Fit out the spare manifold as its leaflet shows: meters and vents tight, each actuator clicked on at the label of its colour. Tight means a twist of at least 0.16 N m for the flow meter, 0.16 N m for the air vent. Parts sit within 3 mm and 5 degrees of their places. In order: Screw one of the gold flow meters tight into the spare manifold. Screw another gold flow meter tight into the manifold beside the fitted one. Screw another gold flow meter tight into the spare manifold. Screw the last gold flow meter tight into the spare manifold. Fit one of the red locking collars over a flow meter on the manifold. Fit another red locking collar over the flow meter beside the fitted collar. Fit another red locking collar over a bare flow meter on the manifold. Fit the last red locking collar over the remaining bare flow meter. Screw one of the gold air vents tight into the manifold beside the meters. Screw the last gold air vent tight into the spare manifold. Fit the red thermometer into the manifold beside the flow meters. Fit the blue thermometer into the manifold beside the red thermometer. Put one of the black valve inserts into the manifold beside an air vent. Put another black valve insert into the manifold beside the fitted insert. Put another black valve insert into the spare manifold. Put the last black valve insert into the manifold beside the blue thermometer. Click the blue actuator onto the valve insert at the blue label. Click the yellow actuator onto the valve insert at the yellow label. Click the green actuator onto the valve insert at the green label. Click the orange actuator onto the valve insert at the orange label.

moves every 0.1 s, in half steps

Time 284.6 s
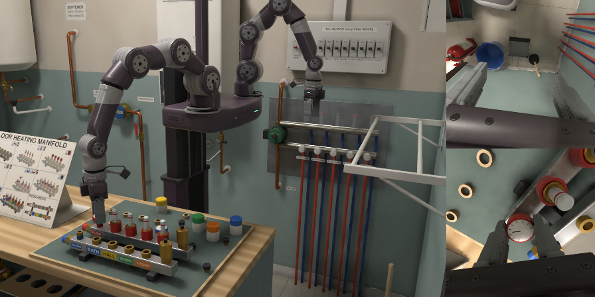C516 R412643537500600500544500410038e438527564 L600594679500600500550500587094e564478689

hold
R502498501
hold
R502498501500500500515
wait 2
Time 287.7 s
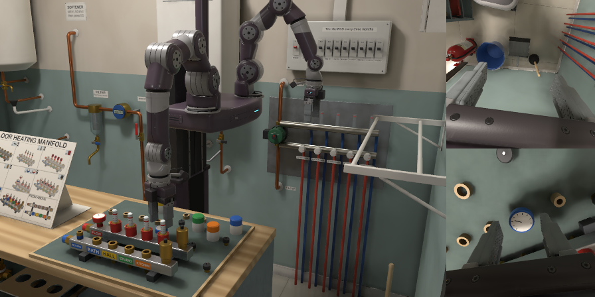C516 R458650543500600500577500436056e463524554 L600594679500600500550500587094e564478689

R501526498e502528501 Le502500501
R500528500e504530506 Le504500501
R501522503
R501512503497500501460
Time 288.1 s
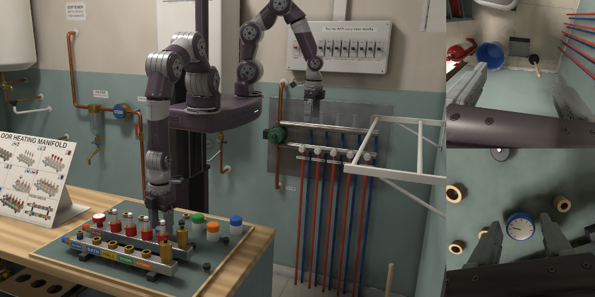C516 R458655543500600500577500436056e463529555 L600594679500600500550500587094e564478689

R501504503499500502460
R501500503500500500460
R500498500500500500490
R499498502500500500490
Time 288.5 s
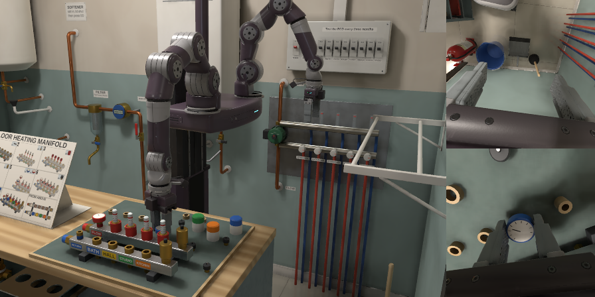C516 R458656543500600500577500436038e463530554 L600594679500600500550500587094e564478689

R501488503500500500490
R501474503
R501448503
R501426503
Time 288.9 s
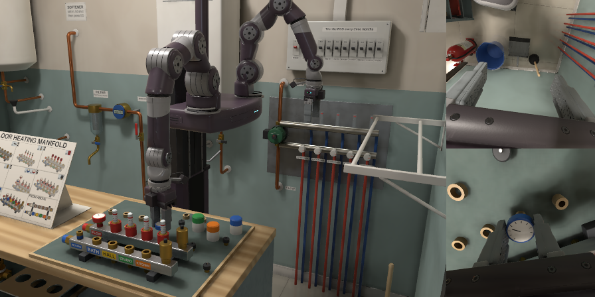C516 R458651543500600500577500436038e464525556 L600594678500600500550500587094e564478689

R496414500
R482412496
R454418481
R426428468
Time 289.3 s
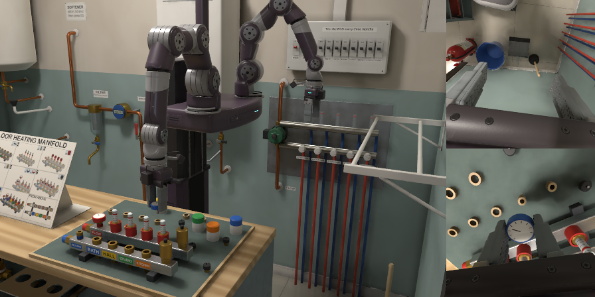C516 R454633541500600500577500436038e463510562 L600594679500600500550500587094e564478689

R402444459
R385458453
R378472448
R377484448
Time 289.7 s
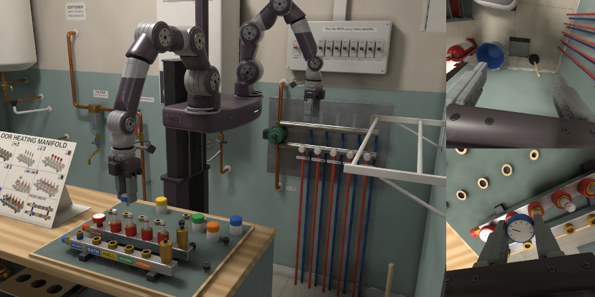C516 R432624531501600500577500436038e453509563 L600594679500600500550500587094e564478689

R377504448
R380524449
R403542457
R429550467
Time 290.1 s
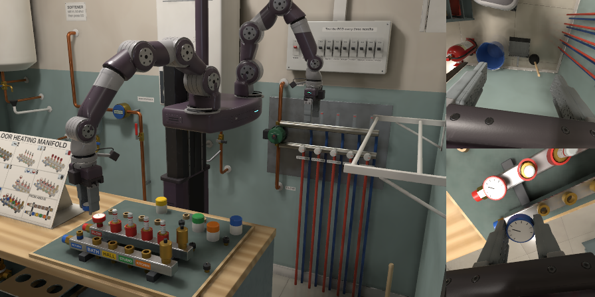C516 R409628521501600501577500436038e441524560 L600594679500600500550500587094e564478689

R460544481
R484534492
R496520499
R499512502
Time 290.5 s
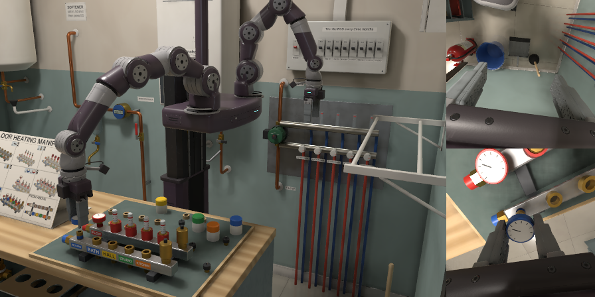C516 R403636518500600500577500436038e438534558 L600594679500600500550500587094e564478689

hold
hold
hold
hold
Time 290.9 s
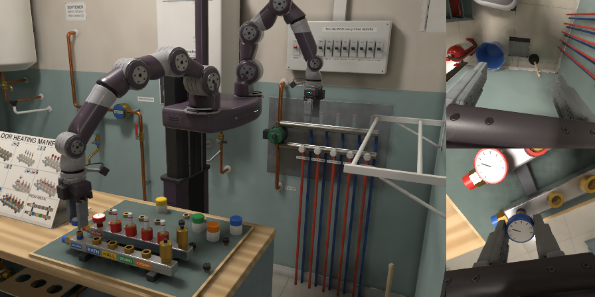C516 R403637518500600500577500436038e438534558 L600594679500600500550500587094e564478689

R502500501
R500504500
R500508500
R502510501
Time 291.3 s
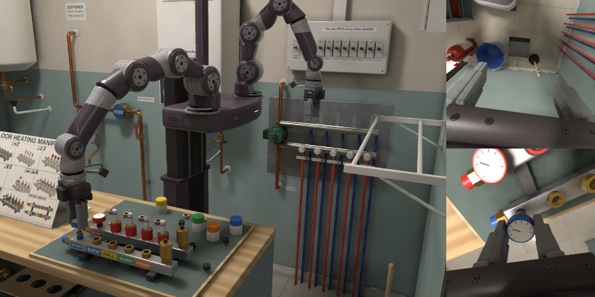C516 R403639518500600500577500436038e438536558 L600594679500600500550500587094e564478689

R504508501
R502504501
hold
hold
hold
